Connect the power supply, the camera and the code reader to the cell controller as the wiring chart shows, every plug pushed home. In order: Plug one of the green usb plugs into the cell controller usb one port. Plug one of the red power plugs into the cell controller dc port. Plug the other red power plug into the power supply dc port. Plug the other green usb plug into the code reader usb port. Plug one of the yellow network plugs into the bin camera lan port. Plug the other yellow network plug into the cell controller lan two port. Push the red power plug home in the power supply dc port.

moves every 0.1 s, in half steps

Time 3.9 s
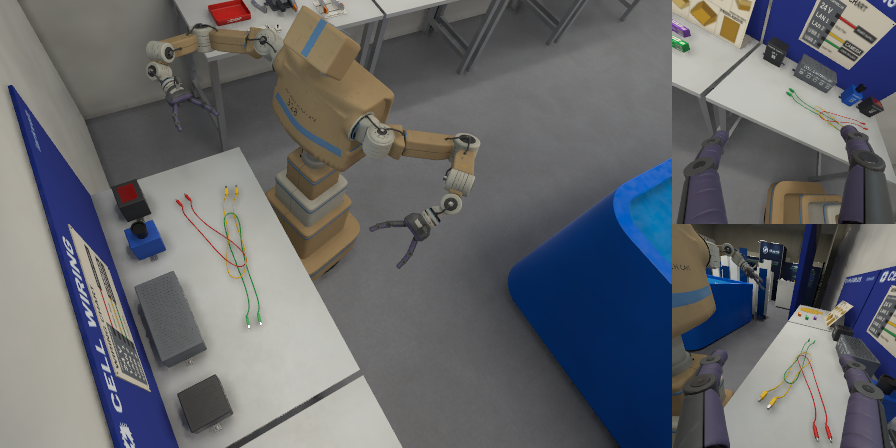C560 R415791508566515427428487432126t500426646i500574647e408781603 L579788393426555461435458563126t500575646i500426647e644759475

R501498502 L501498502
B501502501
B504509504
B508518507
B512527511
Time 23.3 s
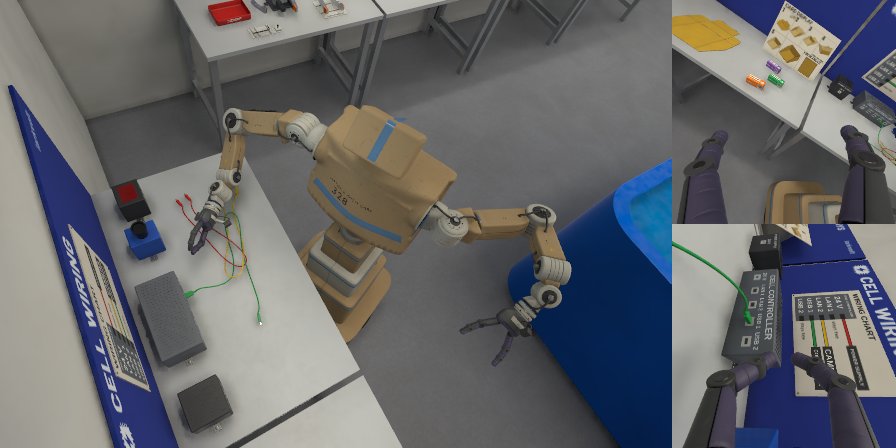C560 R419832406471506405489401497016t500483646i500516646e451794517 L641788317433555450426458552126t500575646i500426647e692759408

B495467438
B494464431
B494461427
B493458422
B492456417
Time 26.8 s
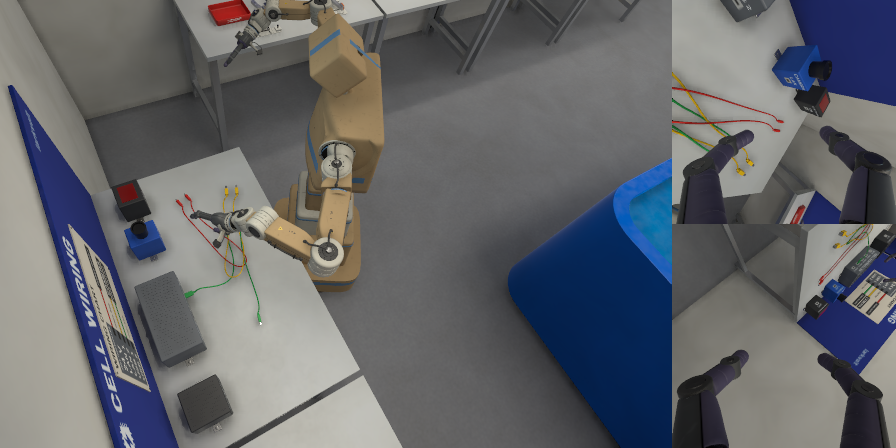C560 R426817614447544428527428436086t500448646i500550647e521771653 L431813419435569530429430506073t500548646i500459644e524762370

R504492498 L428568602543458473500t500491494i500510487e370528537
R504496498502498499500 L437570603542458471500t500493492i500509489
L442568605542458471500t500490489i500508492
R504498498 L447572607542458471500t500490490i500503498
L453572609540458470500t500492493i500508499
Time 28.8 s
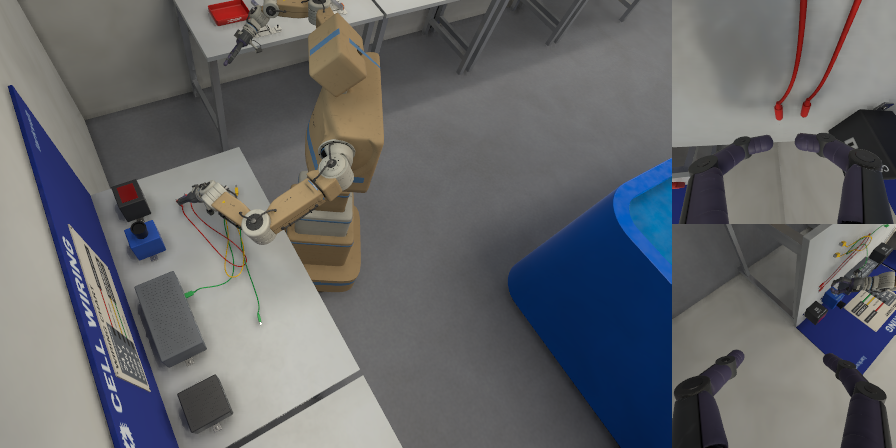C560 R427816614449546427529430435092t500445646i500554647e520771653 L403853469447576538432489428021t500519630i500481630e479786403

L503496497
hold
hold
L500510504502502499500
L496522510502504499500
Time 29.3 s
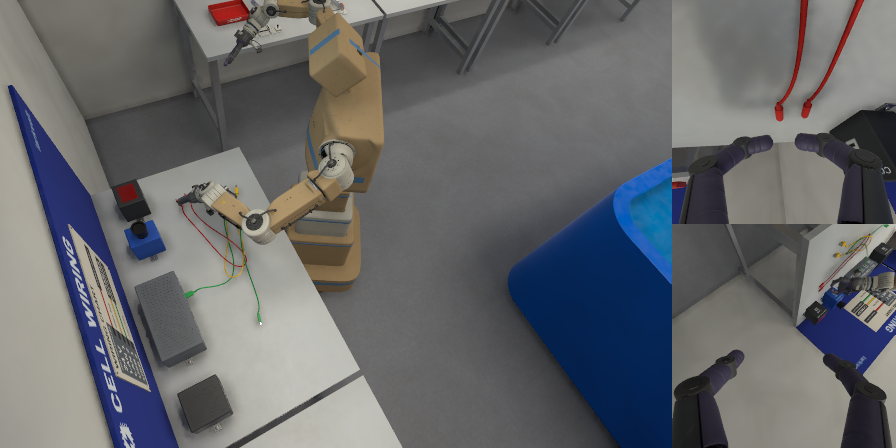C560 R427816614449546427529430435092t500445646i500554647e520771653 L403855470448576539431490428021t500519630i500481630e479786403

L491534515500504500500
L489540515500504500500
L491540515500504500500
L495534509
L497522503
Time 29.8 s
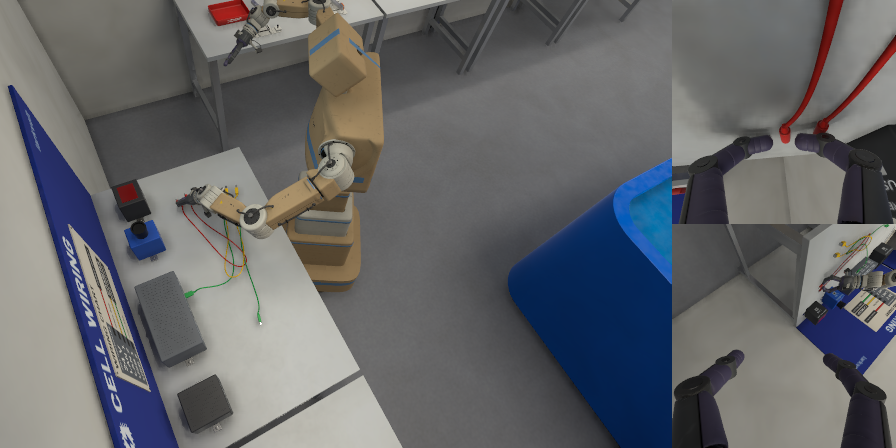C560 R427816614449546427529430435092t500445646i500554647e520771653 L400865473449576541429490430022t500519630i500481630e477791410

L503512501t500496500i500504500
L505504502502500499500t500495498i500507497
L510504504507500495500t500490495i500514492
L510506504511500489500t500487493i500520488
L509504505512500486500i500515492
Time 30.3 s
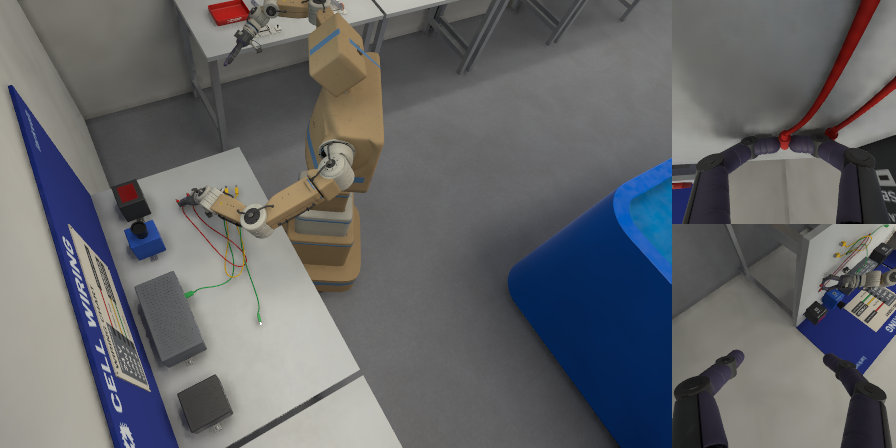C560 R427816614449546427529430435092t500445646i500554647e520771653 L401866475452576544429496430007t500513628i500489627e477792411

L508502503509500490500t500493497i500510496
L506502504t500495498i500507498
Lt500491495i500513493
Lt500486491i500519487
Li500520486
Lt500484490i500522485
hold
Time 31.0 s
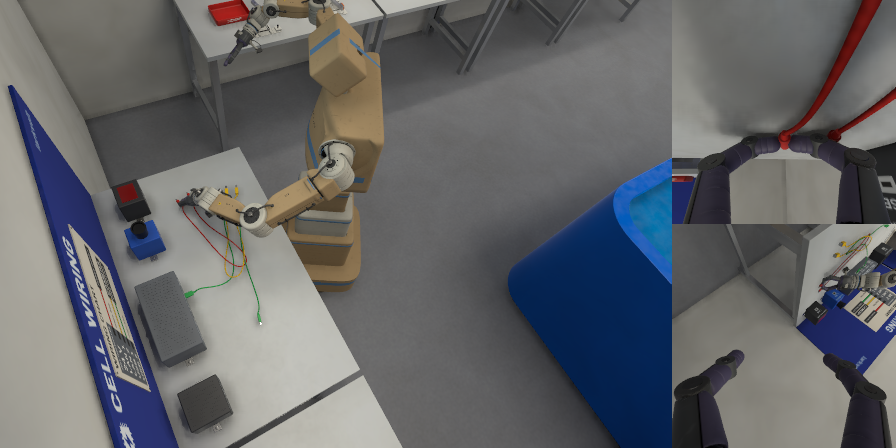C560 R427816614449546427529430435092t500445646i500554647e520771653 L402866475454576546429500430006t500512628i500489628e477792412

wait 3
L504500500
L504498500
L505496502
L505492502
L504488500
L503482497
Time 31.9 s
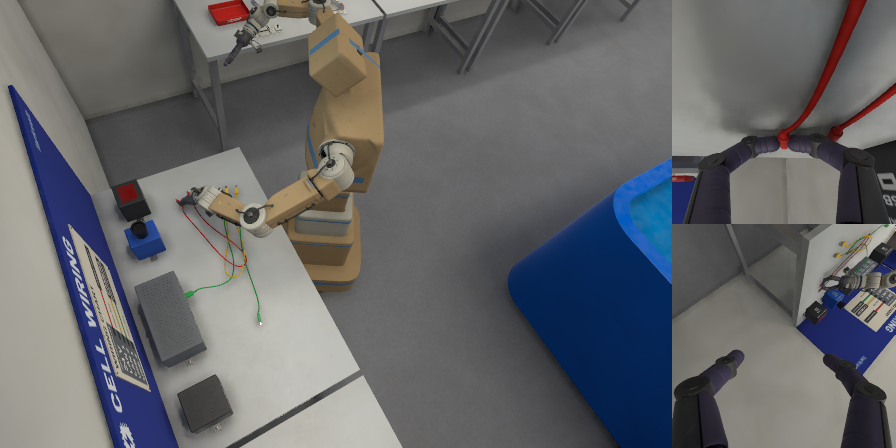C560 R427816614449546427529430435092t500445646i500554647e520771653 L402865476455576546429500430006t500512629i500489629e477792412

L503476492i500524483e496482491
L506466484
L510462478
L512464473
L509474479
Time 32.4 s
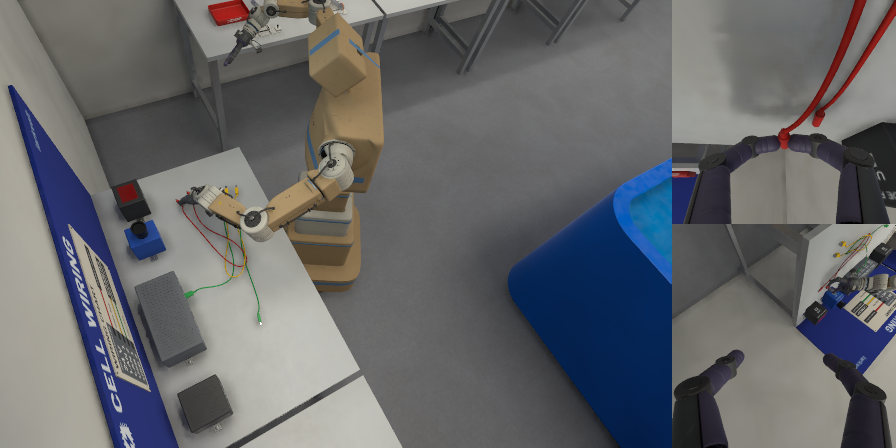C560 R427816614449546427529430435092t500445646i500554647e520771653 L404857471454576546429500430006t500512629i500489629e478787406

L504486490
hold
hold
hold
L509492481500496500500
L516486461500490500500
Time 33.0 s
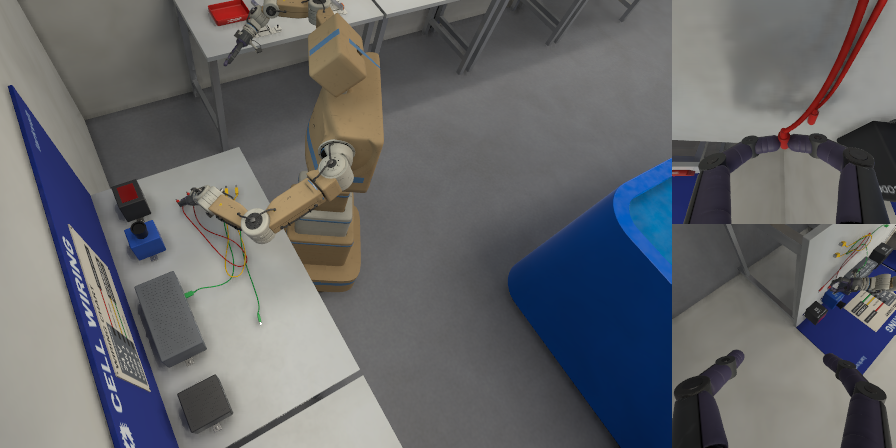C560 R427816614449546427529430435092t500445646i500554647e520771653 L405855468453576545430500428006t500512629i500489629e479786404

L525478435500482500500
L530472418502476499500
L536466400502472499500
L542466393499470498500
L544468393499468498500
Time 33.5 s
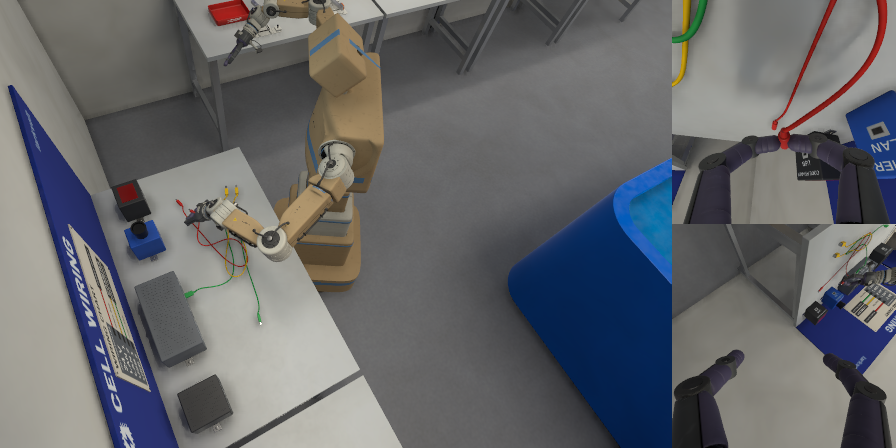C560 R427816614449546427529430435092t500445646i500554647e520771653 L413848445445577533449500414006t500512629i500489629e492782387

L543470391501468497500
L544478388501468497500
L542486389499468498500
L542492389499466498500
L540498390499466498500
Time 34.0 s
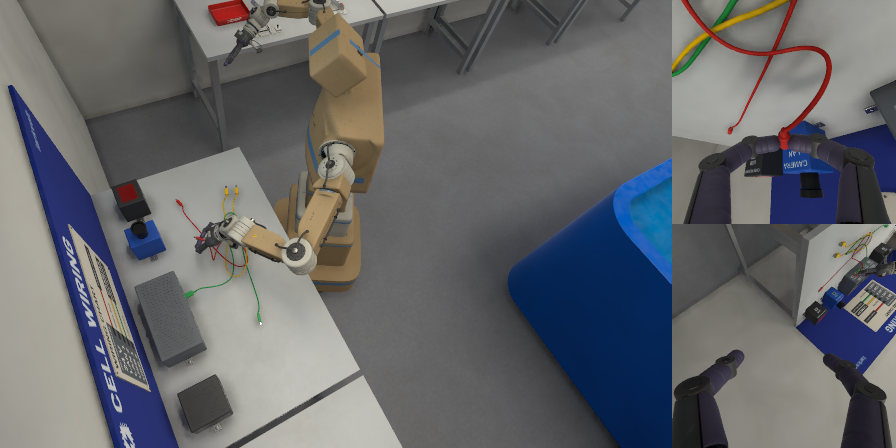C560 R427816614449546427529430435092t500445646i500554647e520771653 L423844415439578515477501403006t500512629i500489629e510774375

L541502385499466498500
L545502381499466498500
L546500383500466500500
L544498384500466500500
L541496387499466498500
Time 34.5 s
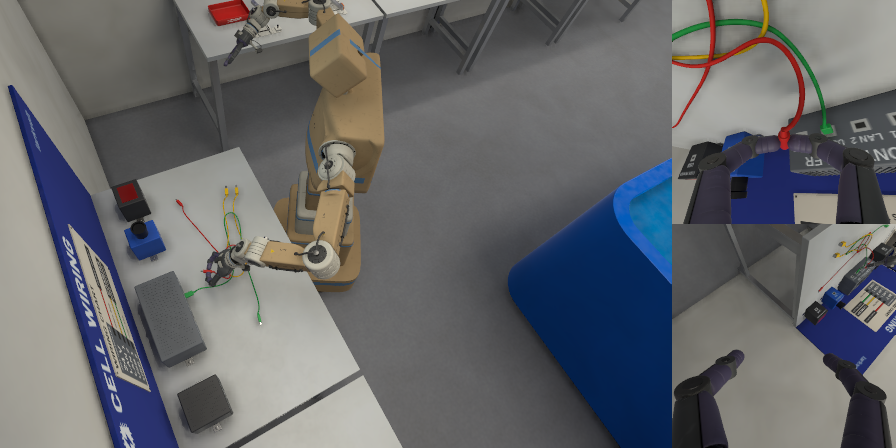C560 R427816614449546427529430435092t500445646i500554647e520771652 L433845388438578498504501400006t500512629i500489629e525766370

L542496389499466498500
L542498389499464498500
L539498392499466498500
L540498390499466498500
L537500391499468498500
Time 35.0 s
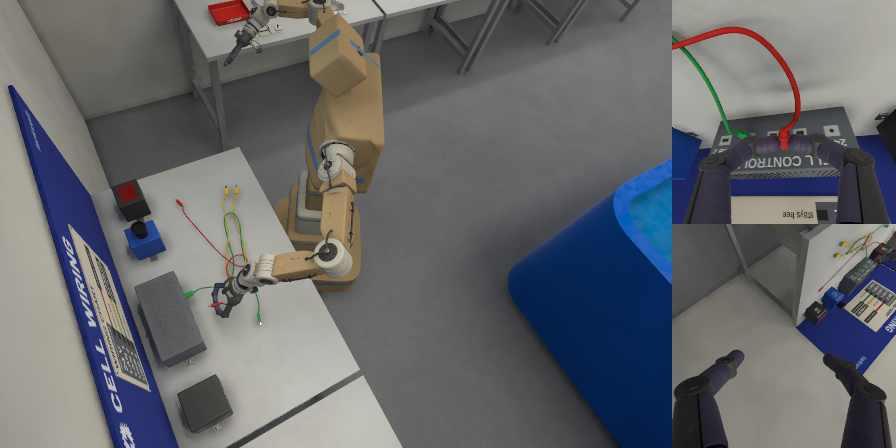C560 R427816614449546427529430435092t500445646i500554647e520771652 L443845358442579480534501406006t500512629i500489629e533761369

L527508404497472499500
L516516419497478499500
L500528444500486500500
L488534462500492500500t500485490i500524481
L485530480
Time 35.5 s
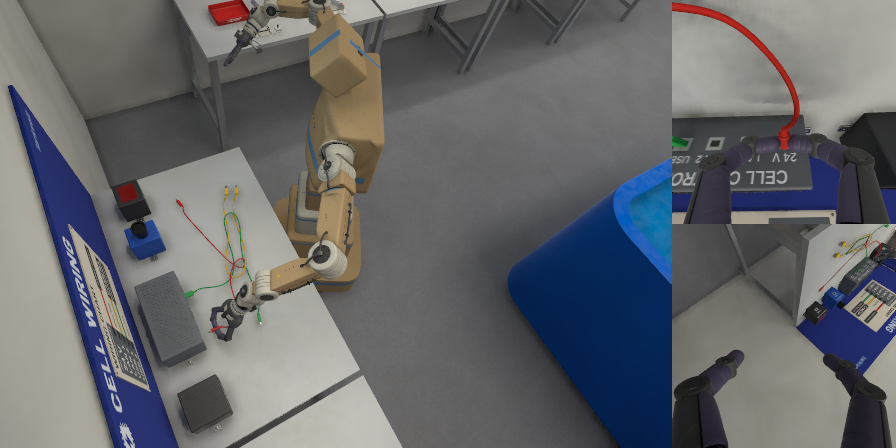C560 R427816613449546427529430435092t500445646i500554647e520771652 L445852338447580470549500413006t500512629i500489629e529764369

L490522491
hold
hold
L501496502
hold
L500498500
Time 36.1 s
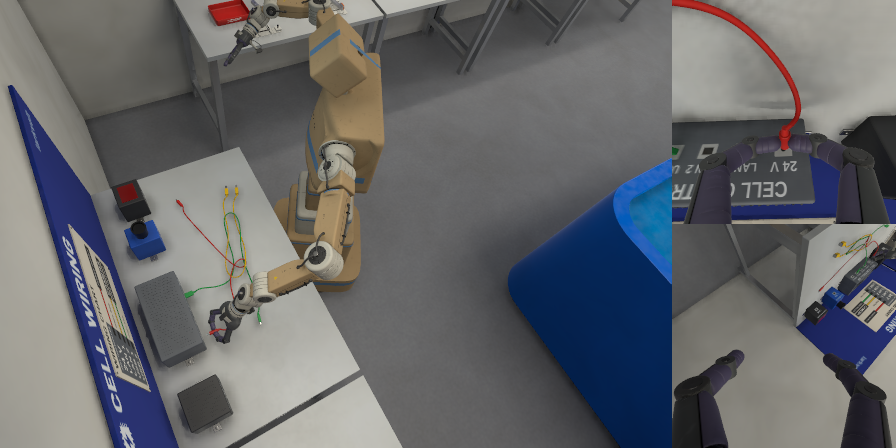C560 R427816614449546427529430435092t500445646i500554647e520771652 L443854338447579470550500413006t500512629i500489629e527767370

hold
hold
hold
hold
hold
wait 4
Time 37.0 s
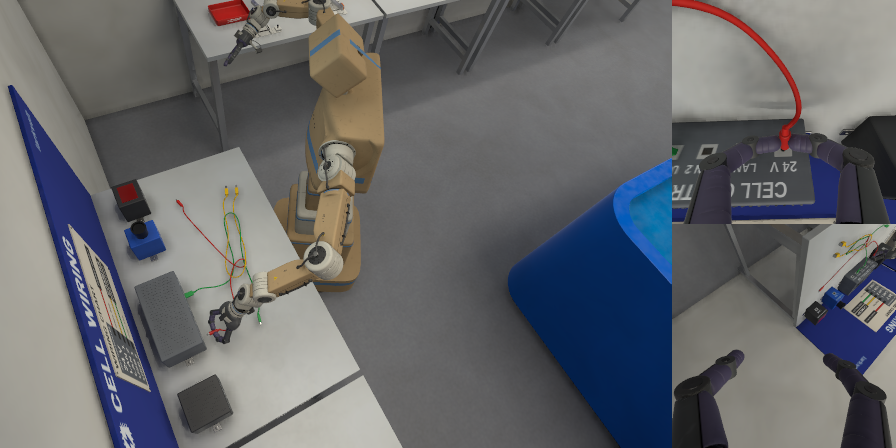C560 R427816613449546427529430435092t500445646i500554647e520771652 L443854338447579470550500413006t500512630i500489629e527767370

hold
hold
hold
hold
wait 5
L495498498502498495500
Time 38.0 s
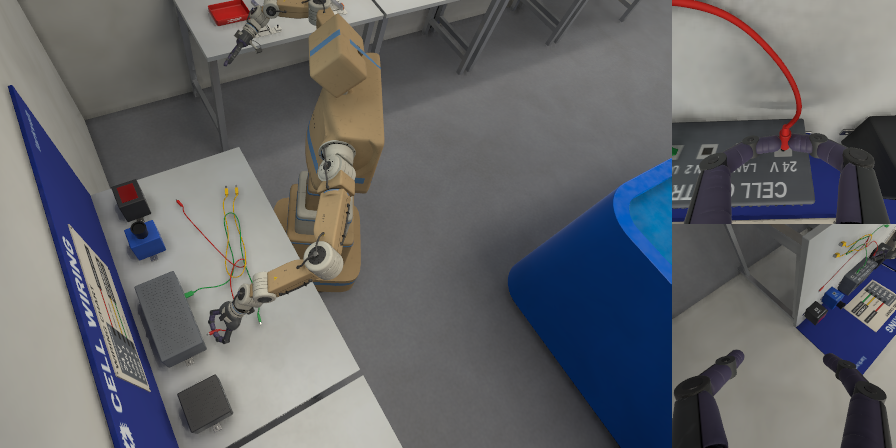C560 R427816613449546427529430435092t500445646i500554647e520771652 L443854338447579470550500413006t500512630i500490629e527767370

L488498497505496491500
L482498494507496491500
L482498494505498491500t500483488i500522482
L490500496
L497500497
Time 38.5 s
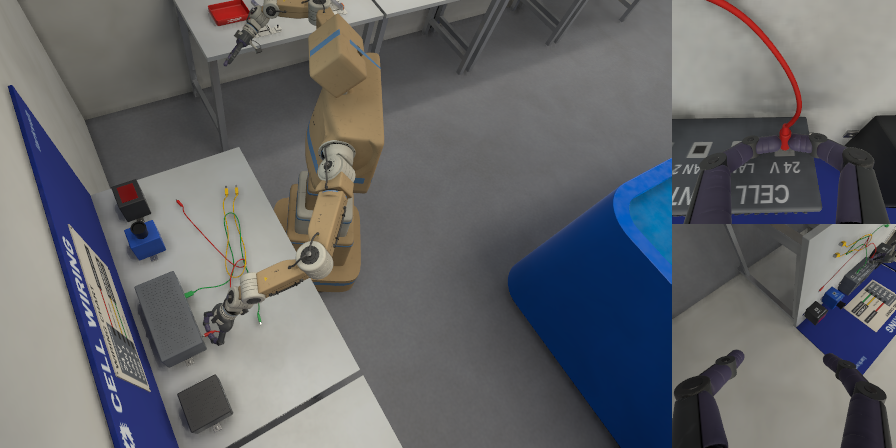C560 R427816613449546427529430435092t500445646i500554647e520771652 L440855336454584472551500414006t500512630i500490629e521771371

L499498498
hold
hold
L500496500503498497500
L500496500503494492500
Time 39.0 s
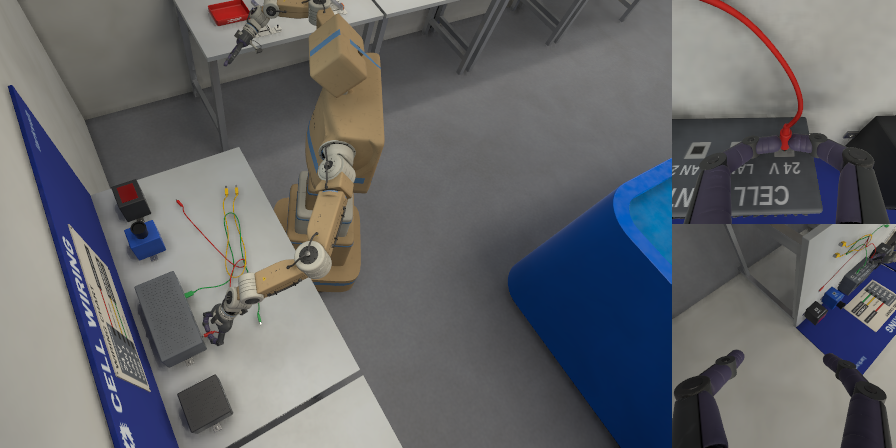C560 R427816614449546427529430435092t500445646i500554647e520771652 L439855336455585472552500415006t500512630i500490628e520771372

L498496501503494492500
L499496503504496494500
L501496502503498497500t500483487i500522484
hold
hold
hold
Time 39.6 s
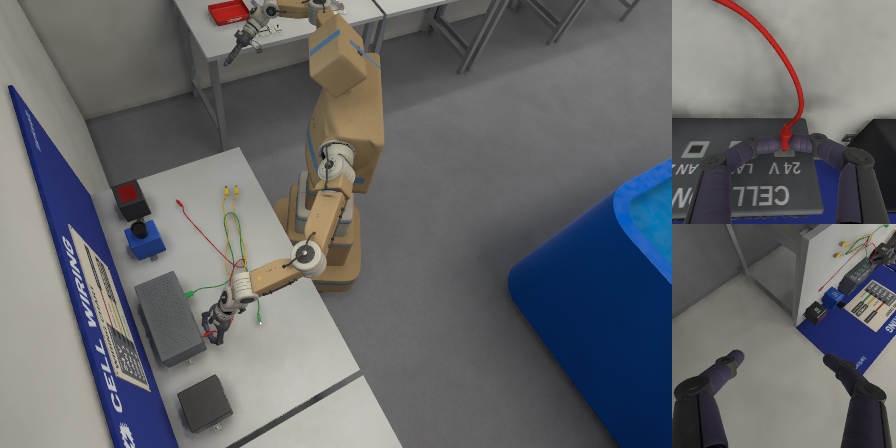C560 R427816613449546427529430435092t500445646i500554647e520771652 L439855336459587473555499416006t500512630i500490628e517772372

hold
L501496502
L500496504
hold
hold
L499498503
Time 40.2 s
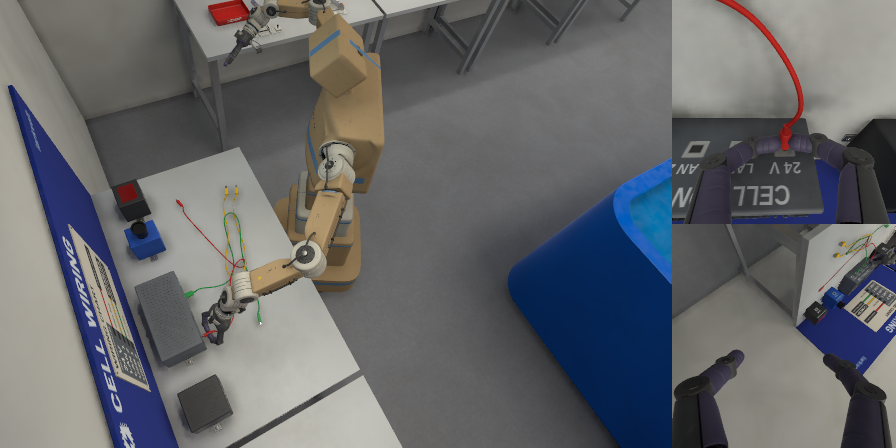C560 R427816613449546427529430435092t500445646i500554647e520771652 L439855336460587473555499416006t500512630i500490628e517772372

hold
L496496500
L491496499
L490496498
L488496497t500483486i500521485
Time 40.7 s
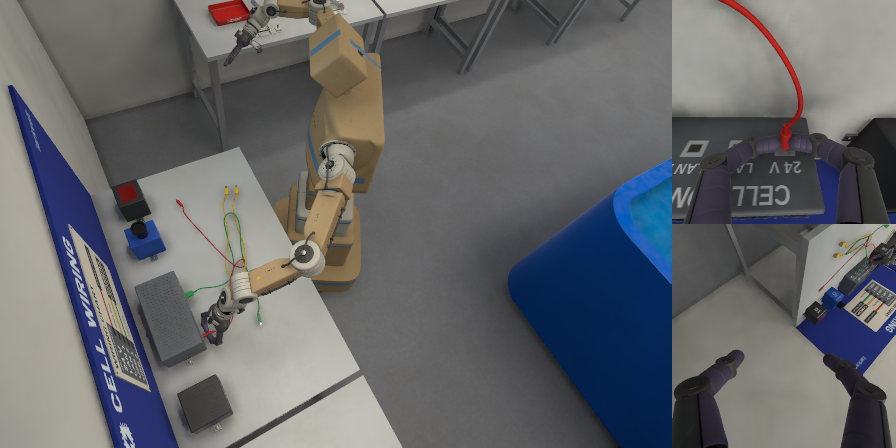C560 R427816614449546427529430435092t500445646i500554647e520771652 L439855336460587473555499416006t500512630i500490628e515772373

L487496495
L484496494
hold
hold
hold
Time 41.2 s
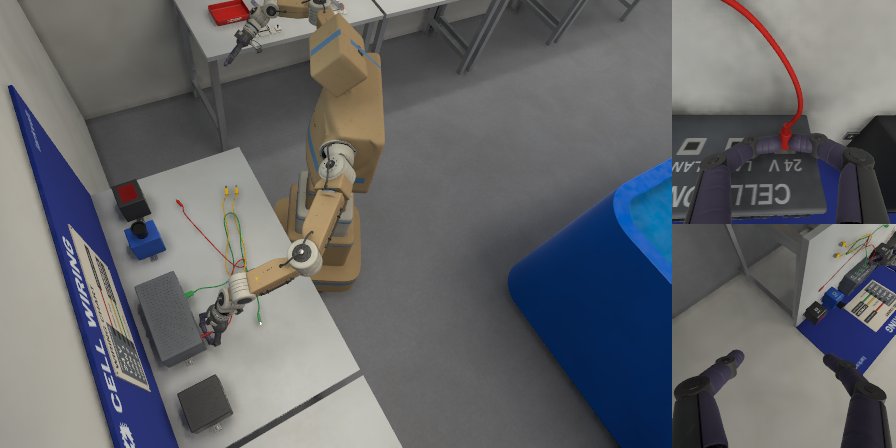C560 R427816614449546427529430435092t500445646i500554647e520771652 L437855335460588473555499416006t500512630i500490628e514773374

L496496500
Lt500486490i500517490
L498496501t500495497i500506497
L499496503t500501500i500499500
L501496502t500503500i500497500
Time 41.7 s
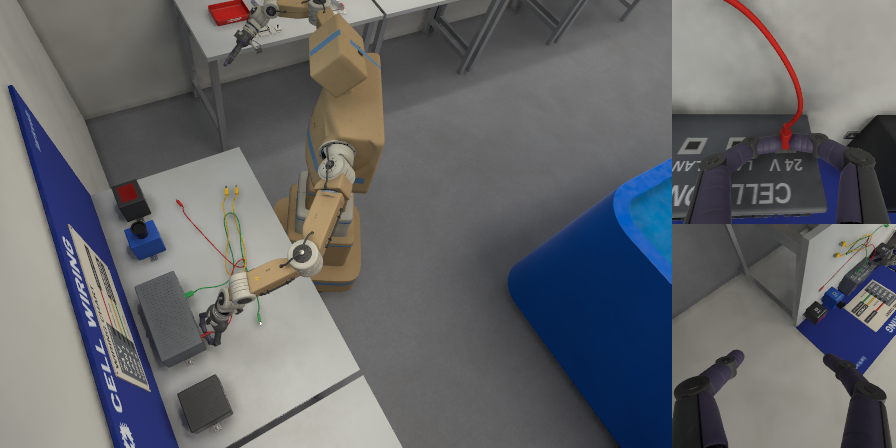C560 R427816613449546427529430435092t500445646i500554647e520771652 L437854335460587473555499416007t500514630i500490628e514773373

L503492503t500505500i500494500
L509484505i500496501
L514472507t500503500
L517456510500504500500i500498501
L520442511501508502500i500497501
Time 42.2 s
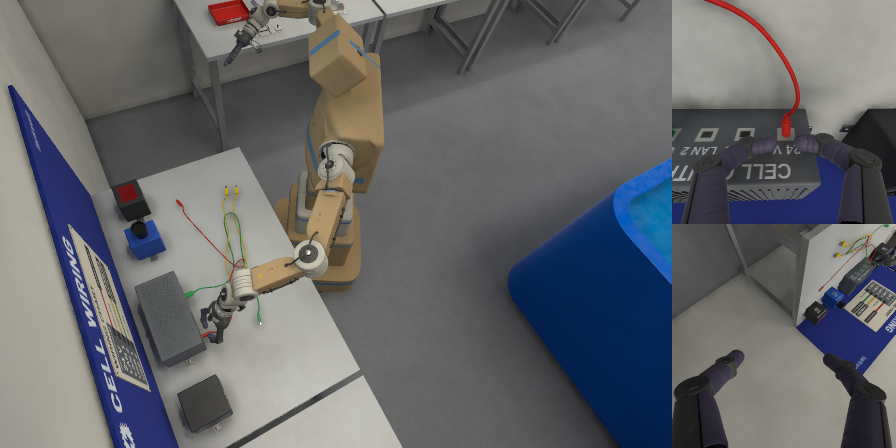C560 R427816613449546427529430435092t500445646i500554647e520771652 L439848337459587473553499415017t500519630i500485629e518770372

L516426508501518502500t500501500i500497501
L513416505502524504500i500497501
L510420504502526504500
L508438503502520504500
L503464503501512502500
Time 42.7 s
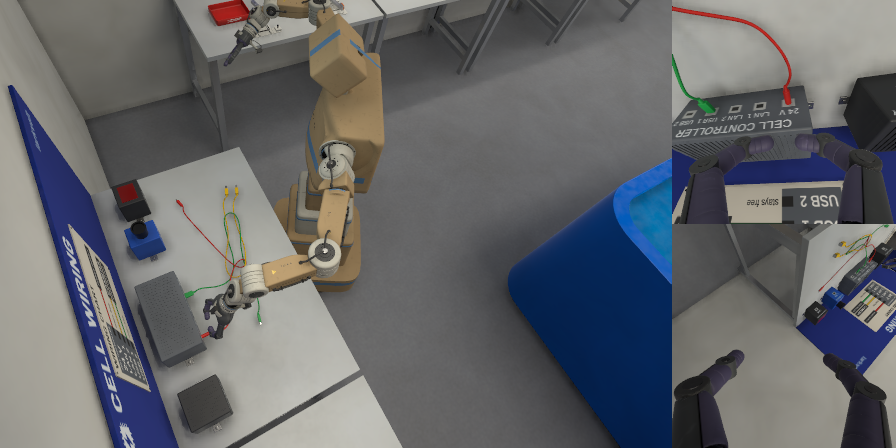C560 R427816614449546427529430435092t500445646i500554647e520771652 L442830339452586482537501407021t500519630i500482630e527762370

hold
hold
L502498499
hold
L502498504
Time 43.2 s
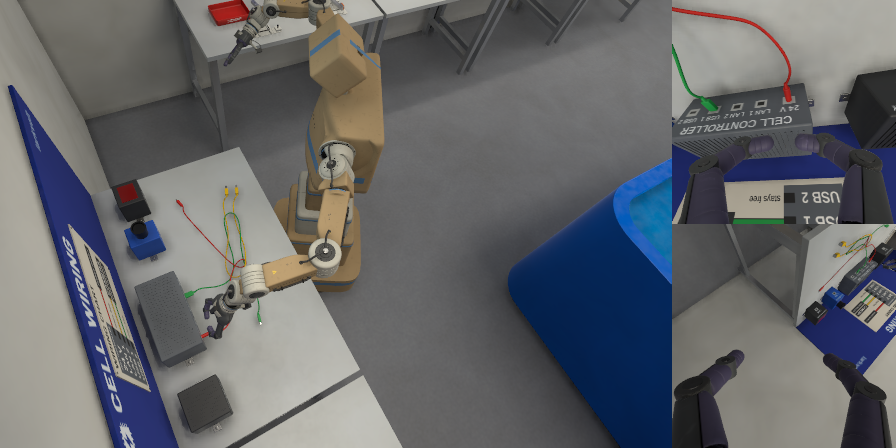C560 R427816613449546427529430435092t500445646i500554647e520771652 L442830339452586482536501407021t500519630i500482630e527762370

L495500519500504500500
L488502540501510502500
L476506567500520504500
L466510590500526504500
L458512611500530504500
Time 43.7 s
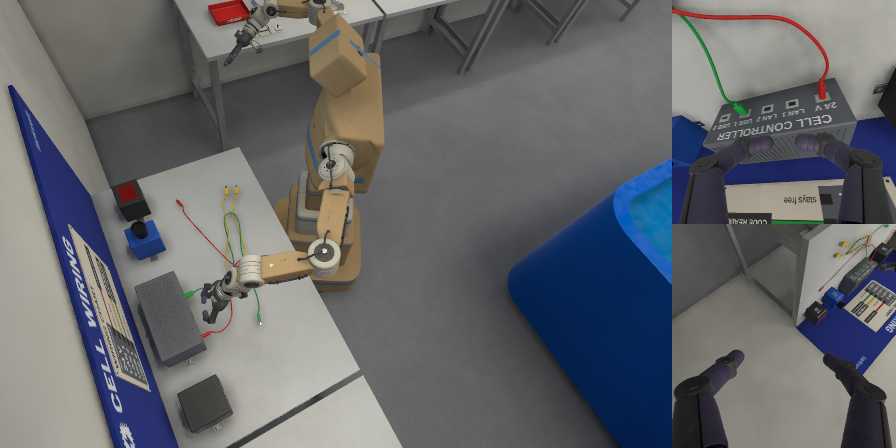C560 R427816613449546427529430435092t500445646i500554647e520771652 L436832354448585489522501403021t500519630i500482630e526763370

L453514624502534506500
L450514629502536506500
L453512626502536506500
L453510631500536506500
L454510628500536506500e444522517
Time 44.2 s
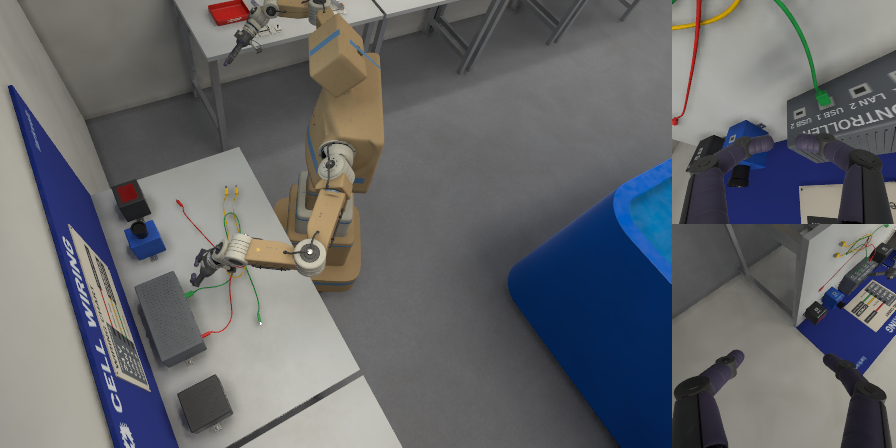C560 R427816614449546427529430435092t500445646i500554647e520771652 L424835385444583505494502400021t500519630i500482630e517768372

L453512631502536506500e442526522
L455512625502534506500e438530528
L459516628502534506500e436532534
L458516626500536506500e432530540
L455514625500536506500
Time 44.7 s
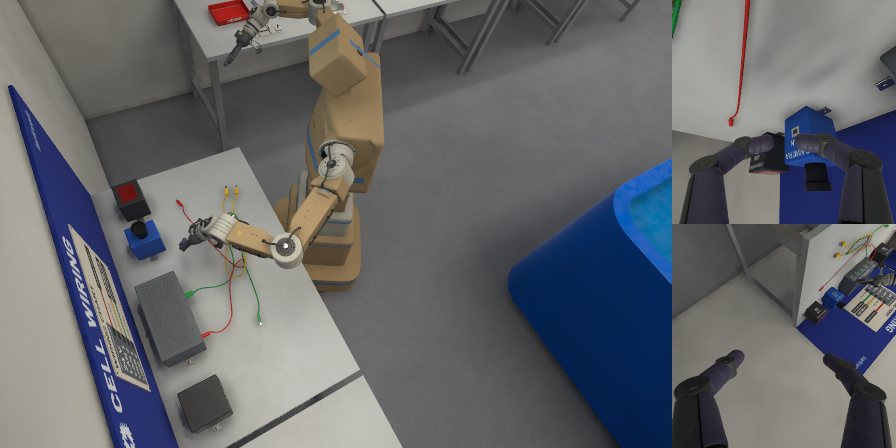C560 R427816614449546427529430435092t500445646i500554647e520771652 L412840419445580524463502407021t500519630i500482630e501775379

L452512629501536508500
L453510626502534506500
L454510623502532506500
L459518615500530506500
L464528600500526506500
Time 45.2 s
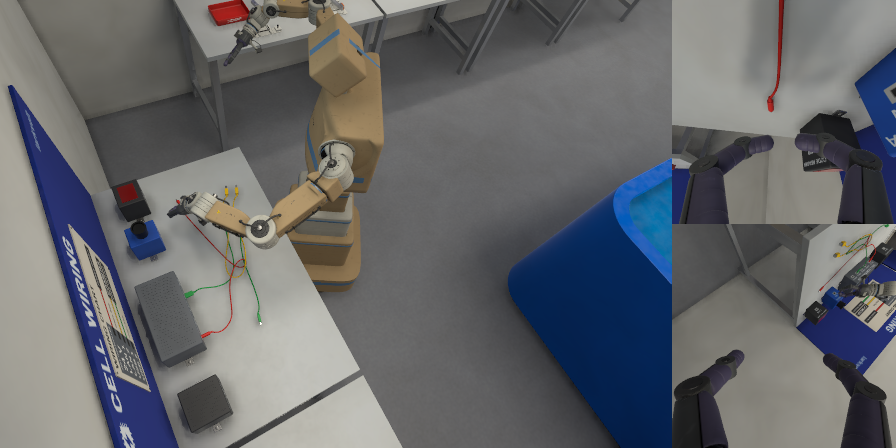C560 R427816614449546427529430435092t500445646i500554647e520771653 L399845455452577542435500424021t500519630i500482630e482782397

L473536570500518504500
L481540543501510502500
L491538521501504502500
L498528505
L502516499
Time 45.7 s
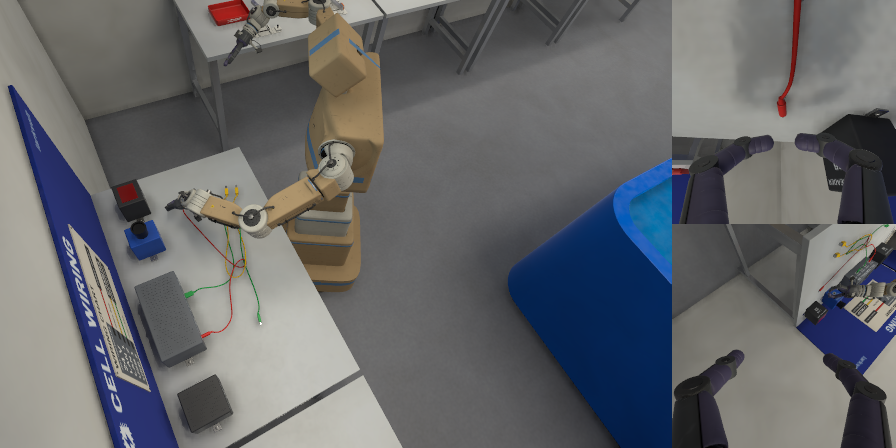C560 R427816614449546427529430435092t500445646i500554647e520771653 L395854464454576546429500429021t500519630i500482630e476786408

hold
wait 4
L502498495
hold
hold
L503496497
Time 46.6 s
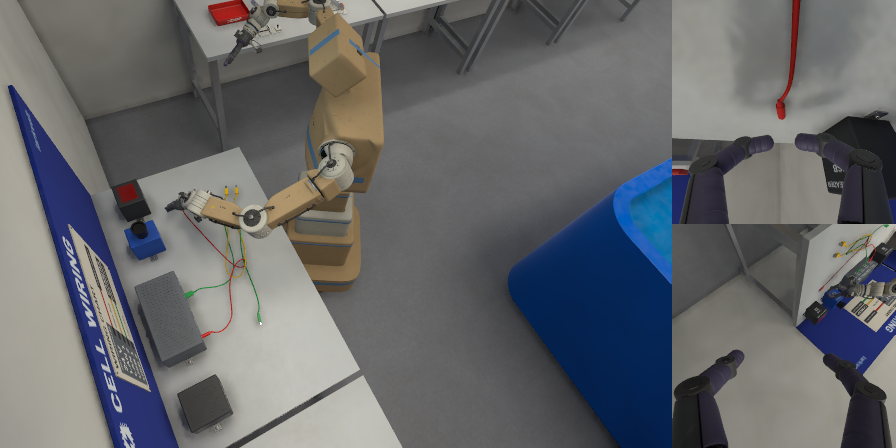C560 R427816614449546427529430435092t500445646i500554647e520771653 L395855463453576546430499429021t500519630i500482630e476787408

hold
L504500498
L502516504
L501534508
L498546510500498500500
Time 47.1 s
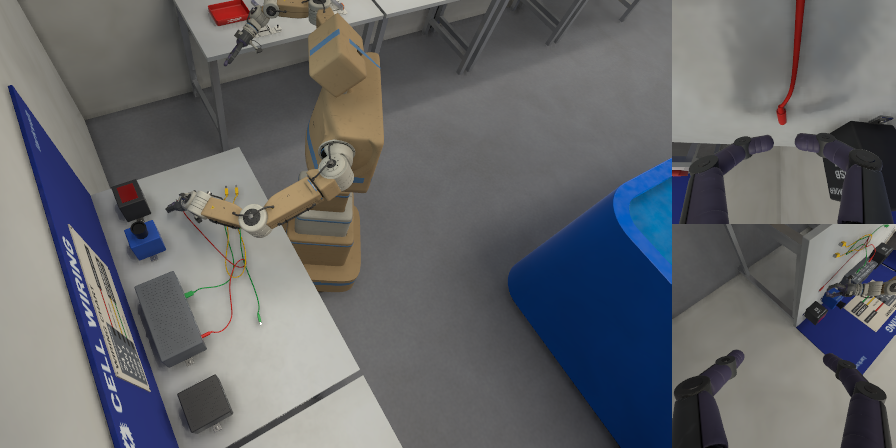C560 R427816614449546427529430435092t500445646i500554647e520771653 L394858464453576546430500429021t500519630i500482630e476789410

L498548510
L498534505
L501520502
hold
L506504498
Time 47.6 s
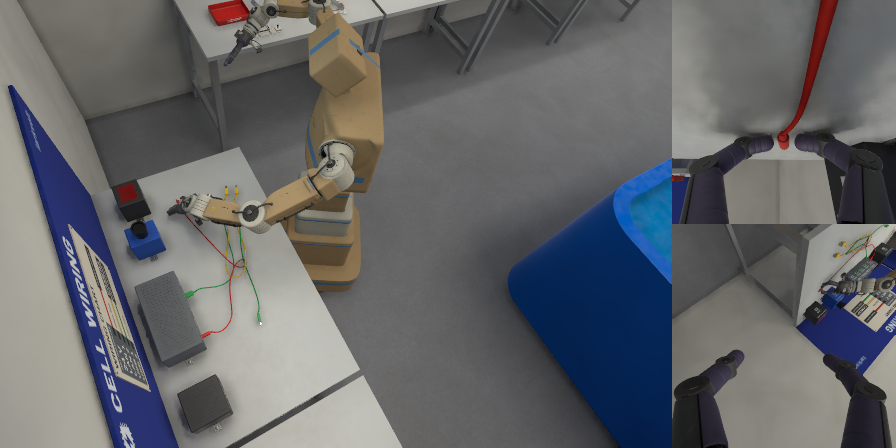C560 R427816614449546427529430435092t500445646i500554647e520771653 L393866466453576545430500428020t500519629i500482630e475792415

Lt500495501i500504501
hold
Li500504501
Lt500497500i500505500
Li500505500
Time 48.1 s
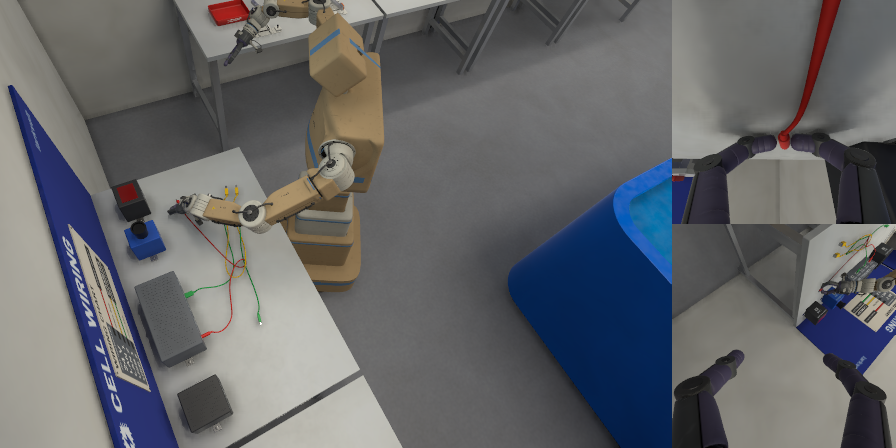C560 R427816614449546427529430435092t500445646i500554647e520771653 L393866466453576545430499428012t500514630i500485630e475792415

Lt500497500i500505500
Lt500497501i500504501
Lt500499499i500505498
L504502498t500492495i500514491
L503500497t500486490i500523483
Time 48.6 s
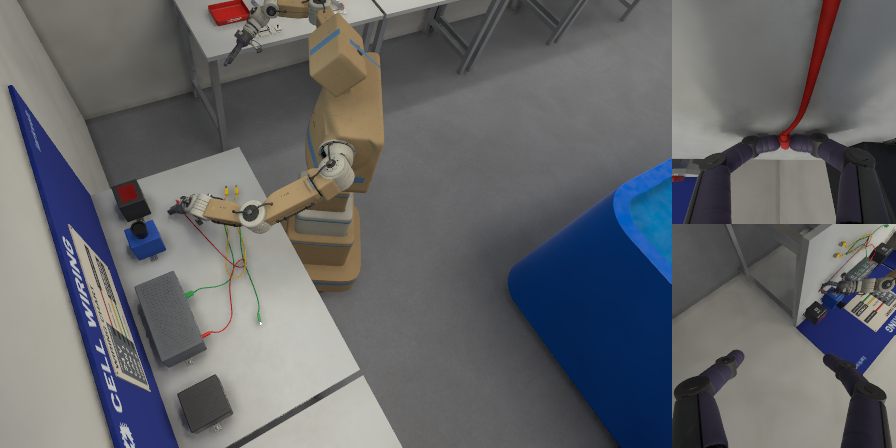C560 R427816614449546427529430435092t500445646i500554647e520771653 L393866466453576545430500428006t500513629i500489630e475792415

L505496496t500485489i500523482
L505494496t500483490i500525482
L503488497t500485491i500524484
L504482498t500488493i500519488
L506476500t500492495i500514491
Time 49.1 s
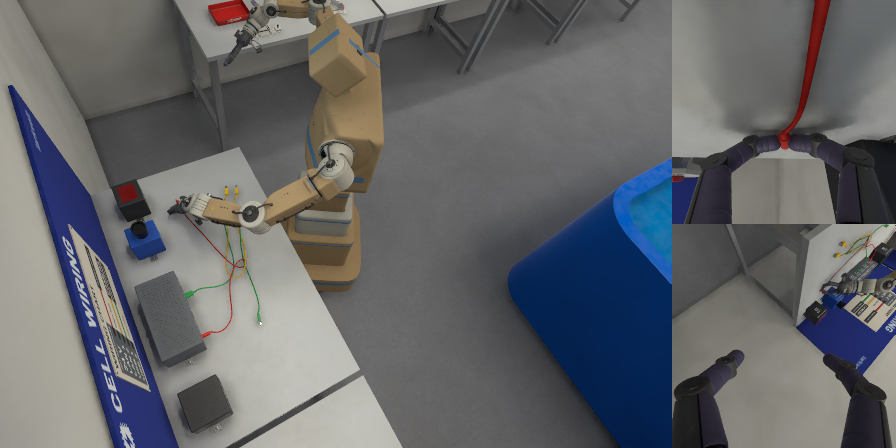C560 R427816614449546427529430435092t500445646i500554647e520771653 L394864465453576545430499428006t500512629i500489630e476791414

L515464500t500493496i500512493
L527452497
L540444496
L545442498t500491494i500515490
L542446497t500489493i500518488e516476461
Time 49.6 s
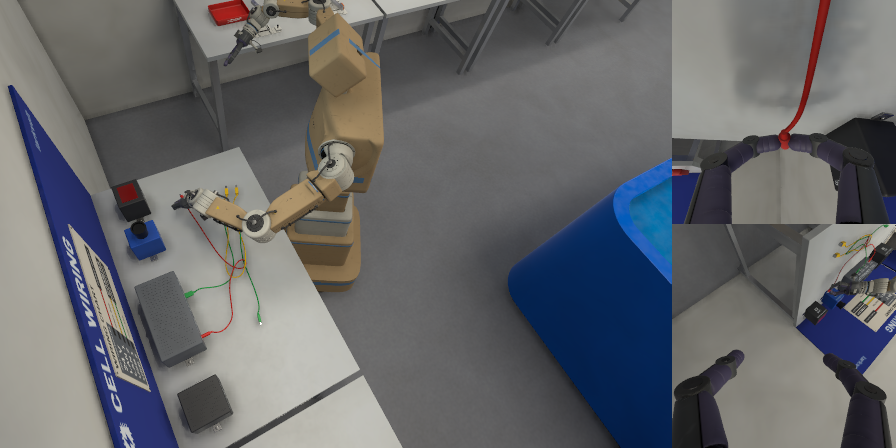C560 R427816614449546427529430435092t500445646i500554647e520771653 L401853465453576545431499428006t500512630i500490630e480788404

L535456496t500487492i500520486
L523472497t500486490i500522484
Lt500484489i500524482
Lt500487492i500520486
Lt500491494i500515490
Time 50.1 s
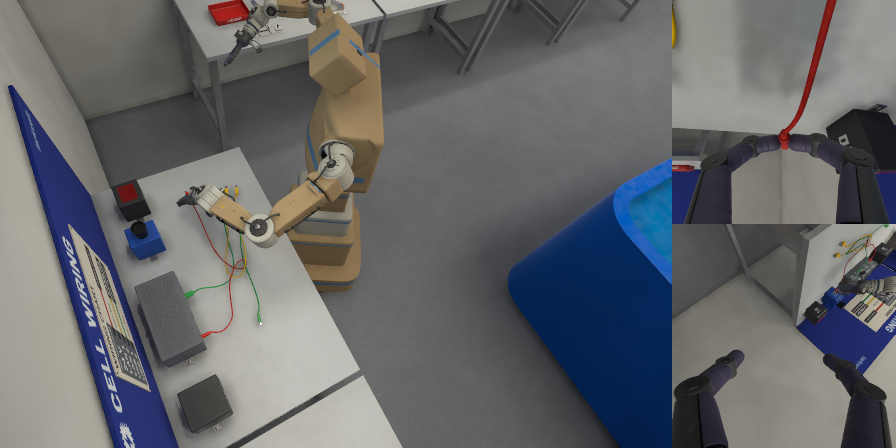C560 R427816614449546427529430435092t500445646i500554647e520771653 L405847465453576545430499428006t500512630i500489630e482785399

Lt500493495i500513492
hold
B500503502
B499512508
B498525517
B496538525
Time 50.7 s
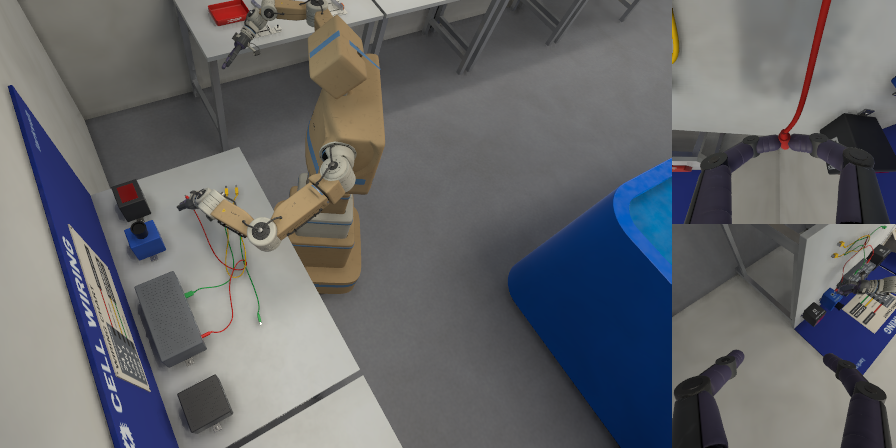C560 R425816607451546426531429436092t500445646i500554647e517771647 L407847457452576544432499427006t500512630i500490630e485785392

B495549532
B494558538
B493563541
B493564542
B493563542
